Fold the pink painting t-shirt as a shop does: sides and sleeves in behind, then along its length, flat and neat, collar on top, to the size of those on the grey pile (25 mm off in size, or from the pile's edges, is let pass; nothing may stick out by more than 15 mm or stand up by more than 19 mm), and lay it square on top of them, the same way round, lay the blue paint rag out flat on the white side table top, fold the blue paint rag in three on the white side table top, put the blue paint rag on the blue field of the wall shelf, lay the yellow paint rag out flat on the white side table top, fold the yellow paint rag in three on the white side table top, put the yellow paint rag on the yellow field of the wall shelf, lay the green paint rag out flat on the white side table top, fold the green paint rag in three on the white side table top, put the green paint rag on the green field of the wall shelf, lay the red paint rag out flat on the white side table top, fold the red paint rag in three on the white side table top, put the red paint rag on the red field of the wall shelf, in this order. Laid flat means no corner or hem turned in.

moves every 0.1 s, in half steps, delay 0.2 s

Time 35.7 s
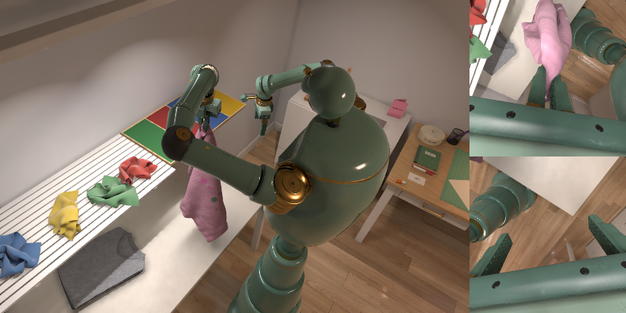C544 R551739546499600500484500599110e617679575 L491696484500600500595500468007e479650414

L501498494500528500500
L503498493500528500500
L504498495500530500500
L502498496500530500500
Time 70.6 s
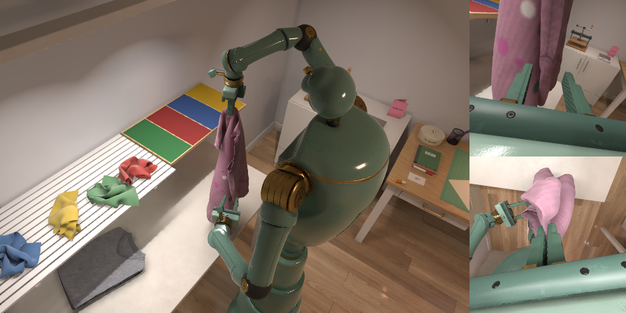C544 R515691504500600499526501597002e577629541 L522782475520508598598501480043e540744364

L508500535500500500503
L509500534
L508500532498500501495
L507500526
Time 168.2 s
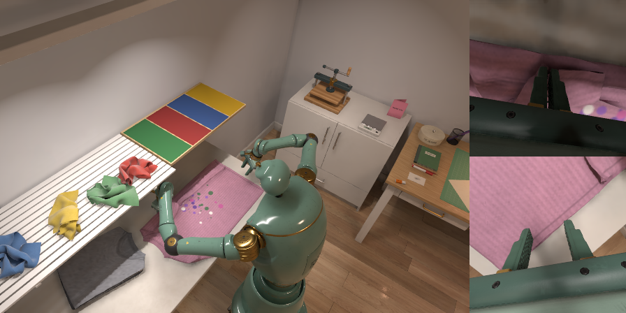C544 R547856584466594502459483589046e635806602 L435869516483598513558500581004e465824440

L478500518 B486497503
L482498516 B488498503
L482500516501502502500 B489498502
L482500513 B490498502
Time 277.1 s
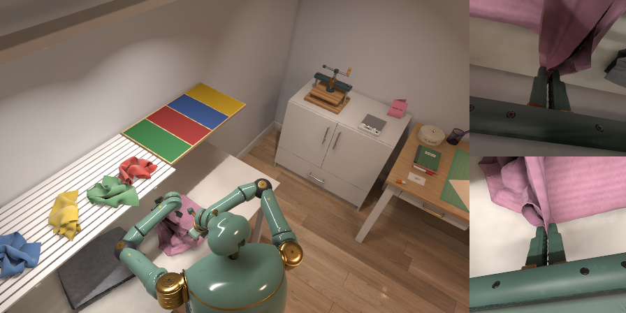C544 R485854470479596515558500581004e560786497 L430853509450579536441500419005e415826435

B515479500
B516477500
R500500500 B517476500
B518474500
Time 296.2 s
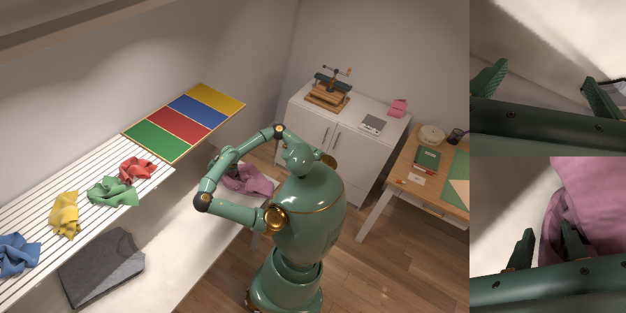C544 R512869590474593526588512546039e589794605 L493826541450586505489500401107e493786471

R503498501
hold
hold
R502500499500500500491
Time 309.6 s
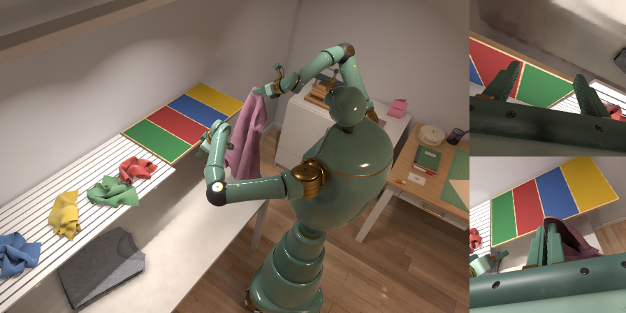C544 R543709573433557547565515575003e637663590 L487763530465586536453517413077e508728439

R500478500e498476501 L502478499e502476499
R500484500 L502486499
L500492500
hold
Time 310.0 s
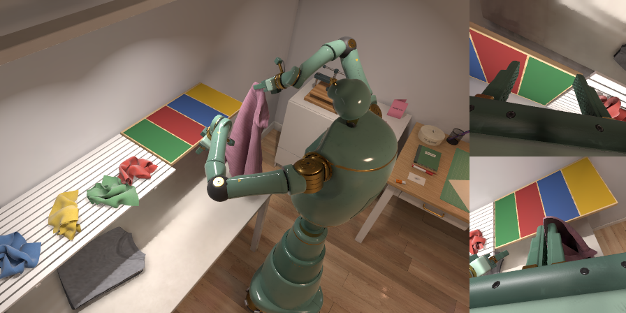C544 R543705573433557547565515575003e636658590 L487759530464586536453516413077e509723439

R502496499500500500500
hold
hold
hold
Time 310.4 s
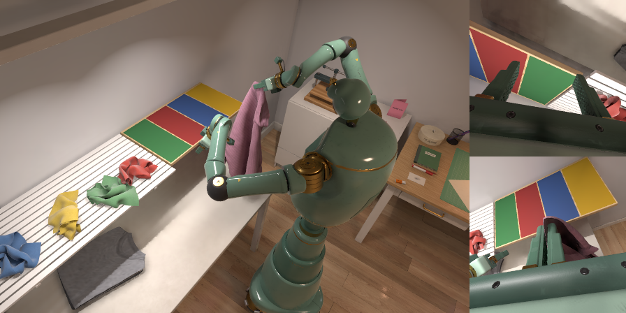C544 R543704573433557547565515575003e636658590 L487758530465586536453516413077e509723439

hold
hold
hold
hold
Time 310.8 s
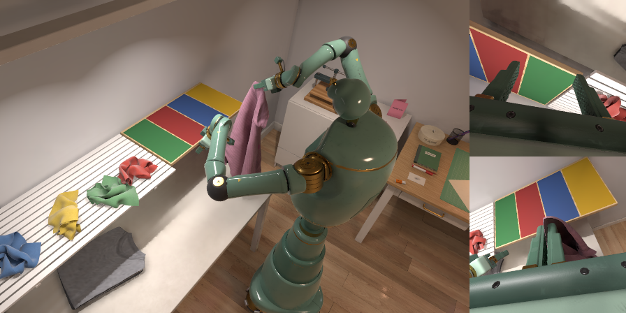C544 R543704573433557547565515575003e636657590 L487758530465586536453516413077e509723439

hold
hold
hold
hold
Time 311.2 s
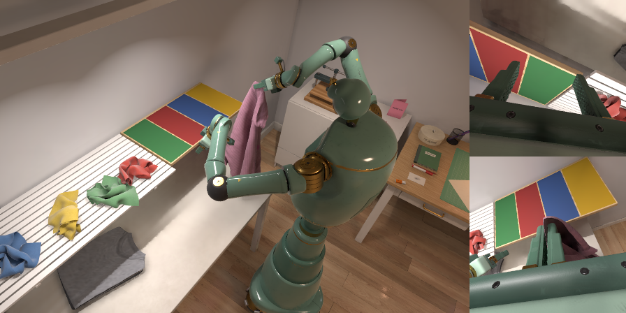C544 R543704573433557547565515575003e636657590 L487758530464586536453516413077e509723439

hold
hold
hold
hold
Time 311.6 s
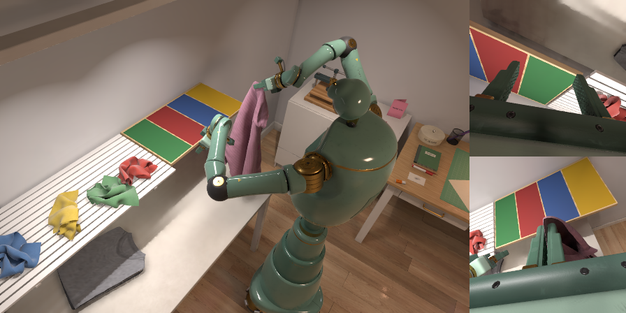C544 R543704573433557547565515575003e636657590 L487758530464586536453516413077e509723439

hold
hold
hold
hold
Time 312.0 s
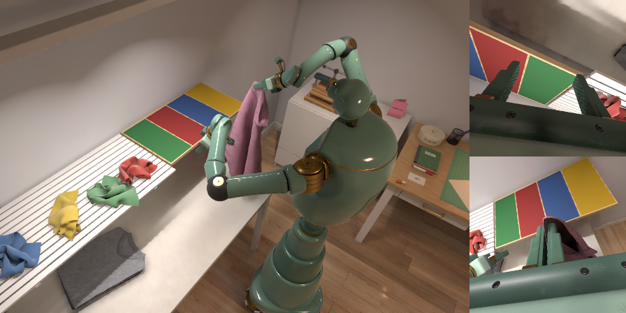C544 R543704573433557547565515575003e636657590 L487758530464586536453516413077e509723439

hold
hold
hold
hold
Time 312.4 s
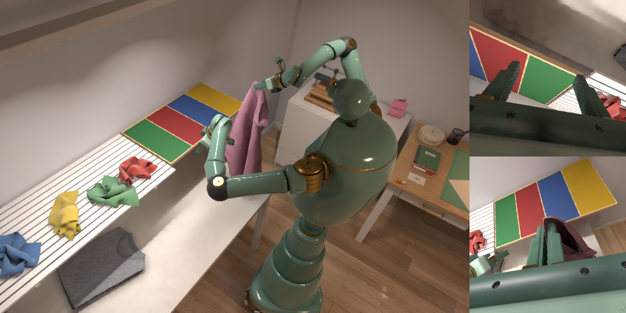C544 R543704573433557547565515575003e636657590 L487758530464586536453516413077e509723439

hold
hold
hold
hold
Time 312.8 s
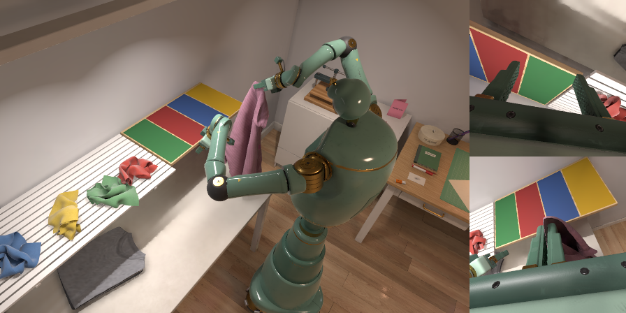C544 R543704573433557547565515575003e636657590 L487758530464586536453516413077e509723439

hold
hold
hold
hold
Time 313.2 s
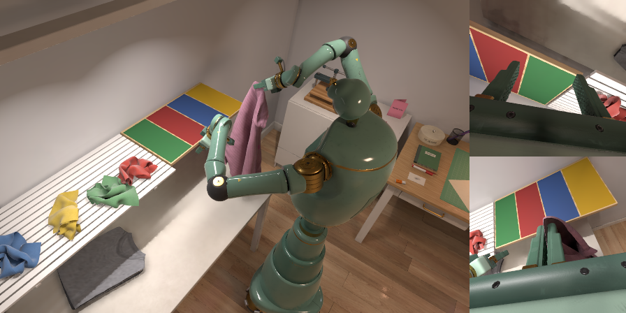C544 R543704573433557547565515575003e637657590 L487758530464586536453516413077e509723439

hold
hold
hold
hold
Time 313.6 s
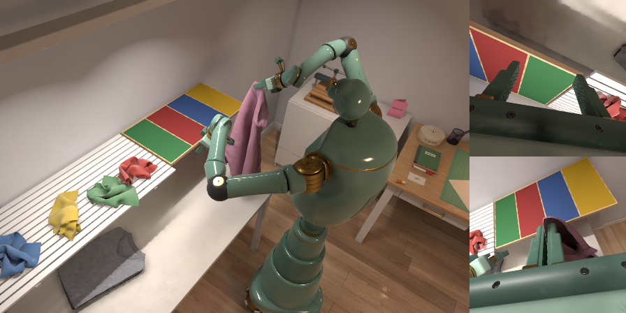C544 R543704573433557547565515575003e637657590 L487758530464586536453516413077e509723439

hold
hold
hold
hold
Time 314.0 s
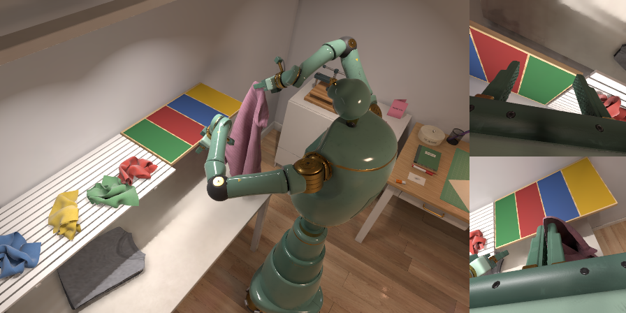C544 R543704573433557547565515575003e637657590 L487758530464586536453516413077e509723439

hold
hold
hold
hold
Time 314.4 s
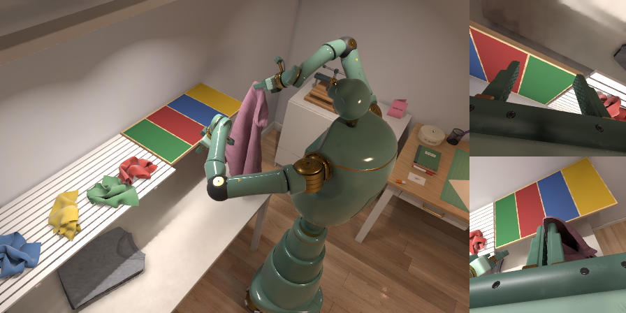C544 R543704573433557547565515575003e637657590 L487758530464586536453516413077e509723439

hold
hold
hold
hold
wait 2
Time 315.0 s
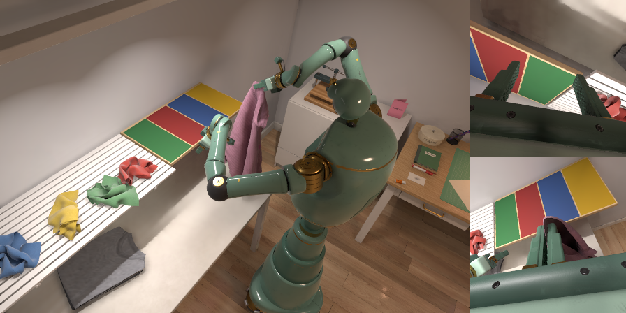C544 R543704573433557547565515575003e637657590 L487758530464586536453516413077e509723439

hold
hold
hold
hold
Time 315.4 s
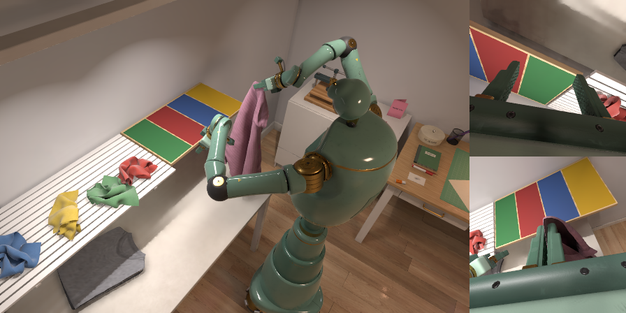C544 R543704573433557547565515575003e637657590 L487758530464586536453516413077e509723439

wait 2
B499501501
B495506501
B490513501
R502496492 B485519501
B481523501
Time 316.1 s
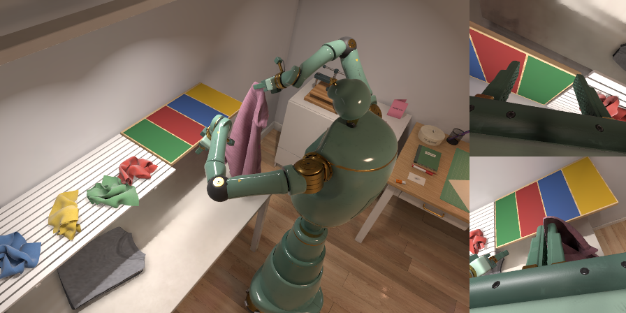C544 R543704572433557547565515575003e636657588 L487758529464586535453516413077e509723437

B478527502
B476529502
B476530501
B477529501
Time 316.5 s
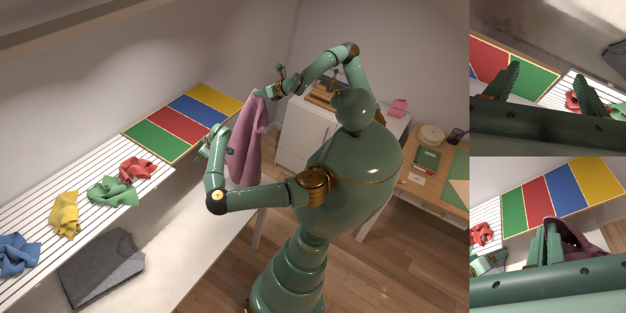C544 R542704554432557547564515575003e635657572 L486758511464586536453516413077e509723420

B479526502
B483521502
B486517501
L501498506499500498500 B491511500
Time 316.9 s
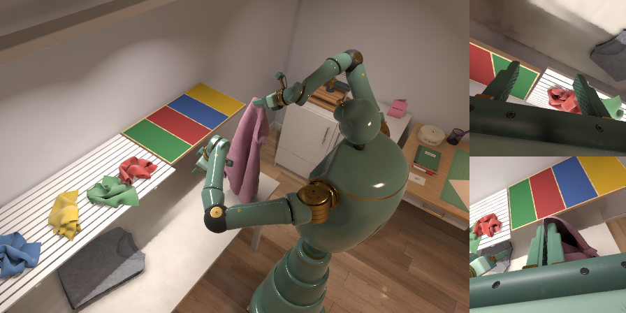C544 R541704539432557547564514576003e634657557 L486758495464586536454517413077e508723405

hold
L500500504
hold
hold
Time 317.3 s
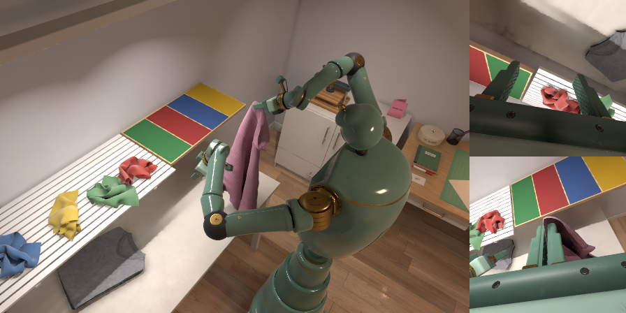C544 R541704536432557547564514575003e634657554 L486758492465587535454517413077e508723401

hold
hold
hold
hold
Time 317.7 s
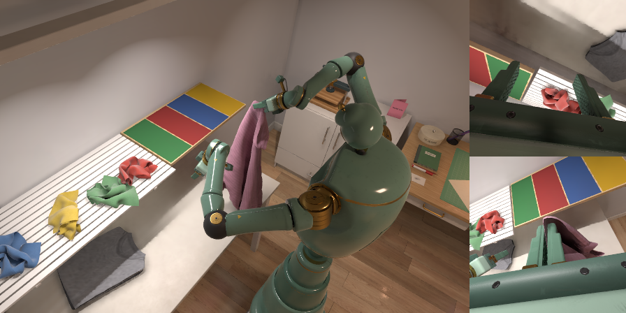C544 R541704536432557547564515575003e634657554 L486758492465587535454517413077e508723401

hold
hold
hold
hold
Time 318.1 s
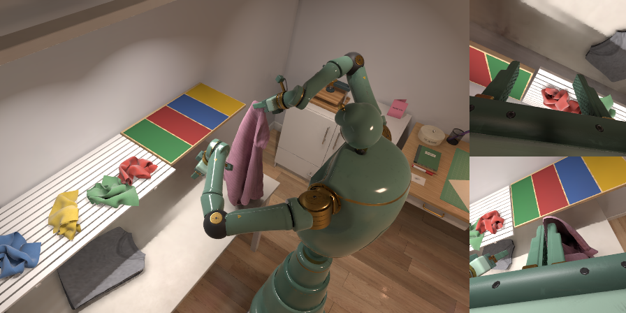C544 R541704536432557547564515575003e634657554 L486758492465587535454517413077e508723402

hold
hold
R497498499500502500500 L509504504501500502503
R493496500500506500500 L521510508501500506496
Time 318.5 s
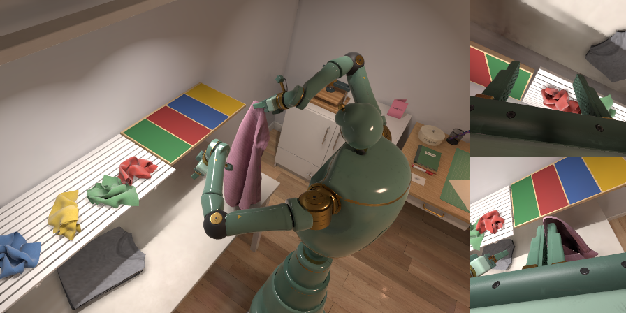C544 R541704536432557547564515575003e634657554 L486758492465587535454517413077e508723402

R488492500500508500500 L535518511503500508500
R484490501500510500500 L547522515505498511495
R481490500500512500500 L552522519504498514500
R482490502500514500500 L552522519503500512497
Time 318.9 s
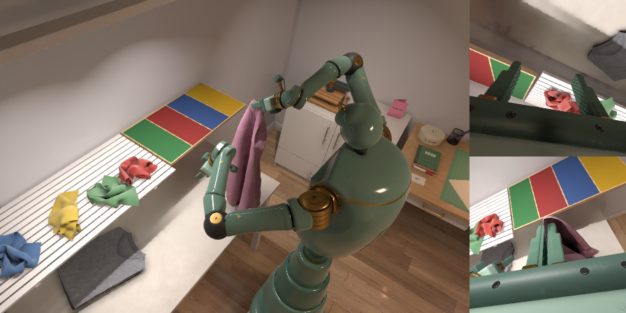C544 R539703536435557550567515572003e632657552 L491761494461584536454516413070e508724402

R484490501501514502500 L554522518505500511500
R483492499501512502500 L554522518505498511497
R483490499502512499500 L554522518503498512500
R482490502500512500500 L553522521503500512497
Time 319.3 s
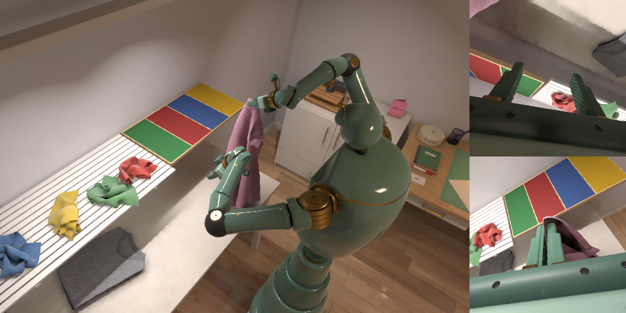C544 R534702537440557556574515565003e627655546 L503766499452579539453514413064e509729407

R482492502500512500500 L553524521504500514500
R482492502500512500500 L552524519504498514500
R485492498501512502500 L550520523502498511500
R485492495501510502500 L550518528501500509500
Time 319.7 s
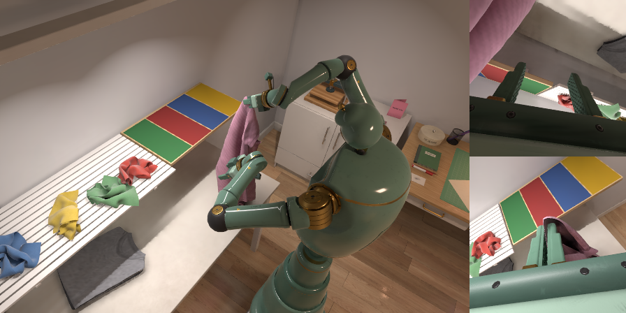C544 R530700537446558562581514557003e621655539 L516772504443572540452512413061e512737418

R485492495500508500500 L552518531501500509500
R486494497500506500500 L550516530499498510500
R486494497500506500500 L551514532499498510500
R486492497501508502500 L552514534499498510500
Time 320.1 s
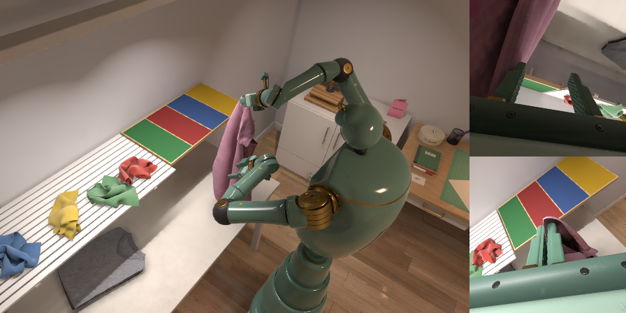C544 R527699536450557565584514552003e617655535 L525776509439568540452509413061e515741427

R488492496501508502500 L550514535499500510500
R488492496500508500500 L550514535499500510500
R486492497500506500500 L549514533498500508500
R485492495500506500500 L550514535500500507500
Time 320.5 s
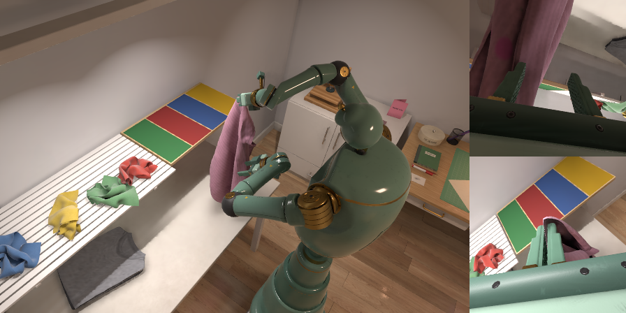C544 R523697536455557568588514546003e613656530 L537779518433563539453504412061e525749443

R486492497501508502500 L550516535501498509500
R488494496501506502500 L548514531499498510500
R491494496502504499500 L538510523500500507500
R493494500502504499500 L527506516500500504500
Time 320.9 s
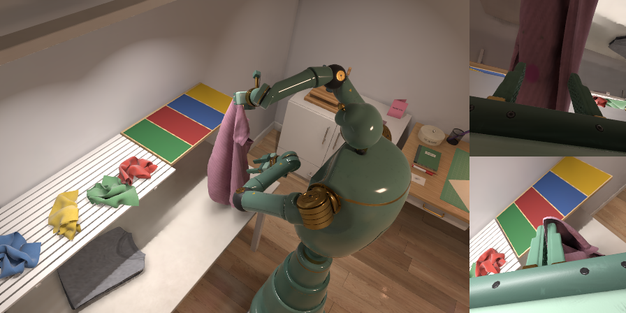C544 R520696535458557570590514542003e609658526 L548783525428559537454500411061e536755454

hold
L504500502
hold
hold
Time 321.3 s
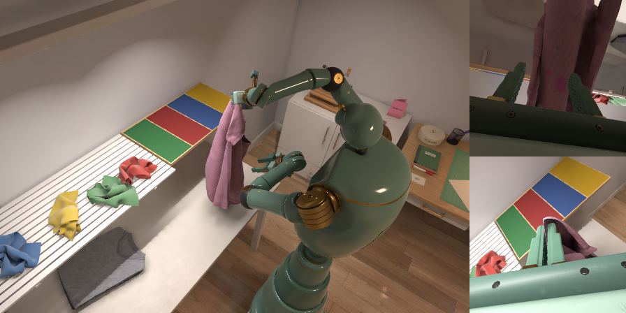C544 R518696535460557572590514540003e607659524 L551784528427557537454499411061e540756456

hold
hold
hold
hold
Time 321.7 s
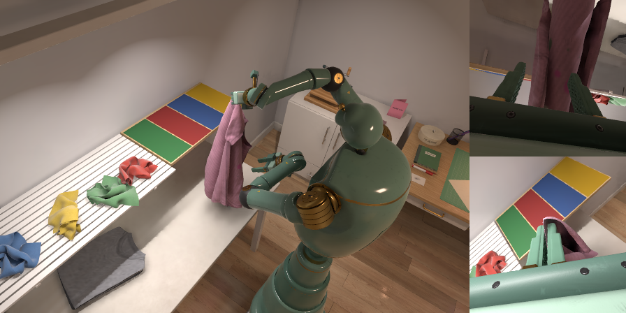C544 R519695535459557572590514540003e607659524 L551784528427557537454499411061e540756456

hold
hold
hold
hold
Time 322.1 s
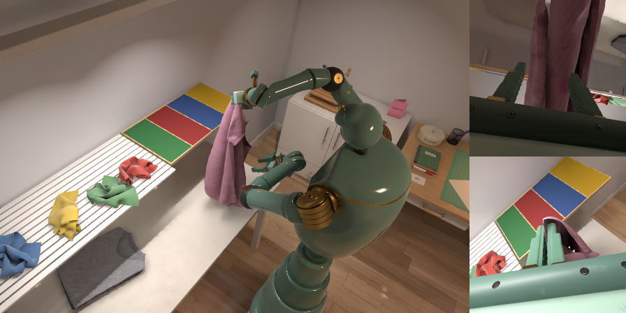C544 R519695535459557572590514540003e607659524 L551784528427557537454499411061e540756456

hold
hold
hold
hold
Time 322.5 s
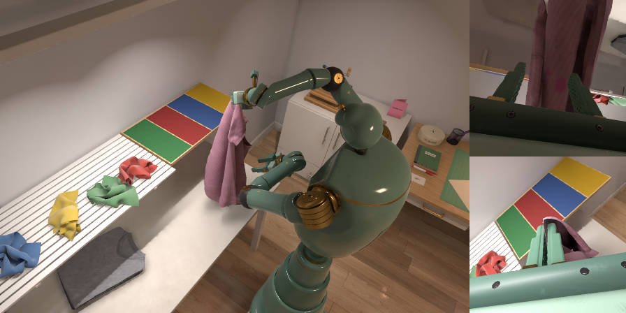C544 R519695535459557572590514540003e607659524 L551784528427557537454499411061e540756456

hold
hold
hold
hold
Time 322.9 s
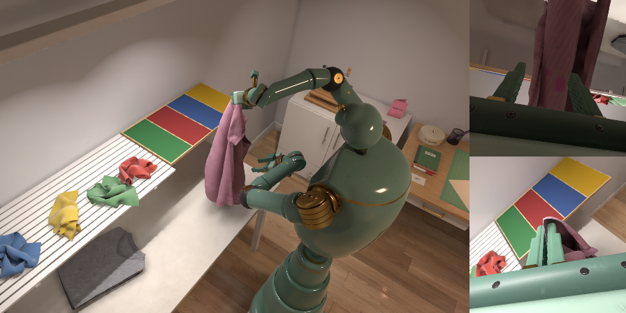C544 R519695535459557571590514540003e607659524 L551784528427557537454499411061e540756456

hold
hold
hold
hold
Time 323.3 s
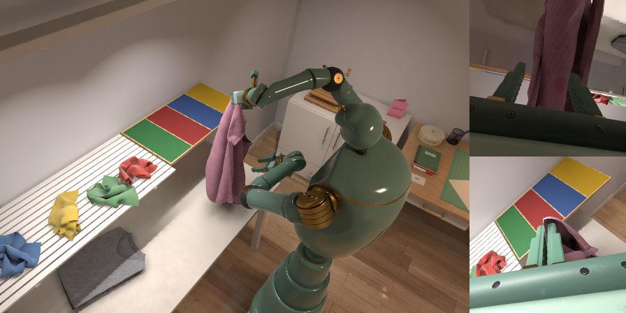C544 R519695535459557571590514540003e607659524 L551784528427557537454499411061e540756456

hold
hold
hold
hold
